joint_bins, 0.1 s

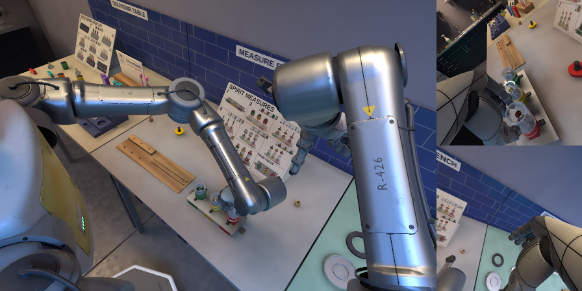R joints 76 63 -35 105 -110 100 -130, 598 -208 501, 0 0 -100, 100 0 0, 104, tips 9 -10 133, 25 112 135, 7 113 135, -11 113 131. L joints 84 7 -95 79 101 -102 -155, 523 -44 109, -1 0 -100, 46 -89 0, 26, tips 15 -29 133, 24 -75 136, 6 -67 133, -12 -46 60. Torso joints 869. Base. Camera 250 -416 892, 35 60 -72, 87 -49 1

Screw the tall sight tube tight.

128 128 128 127 128 128 128 255 128 128 128 128 128 128 128 128 128 128 128 128 128 128 127 130 125 128 125 21 128 129 128 128 127 128 128 131 126 128 128 128 128 128 128 128
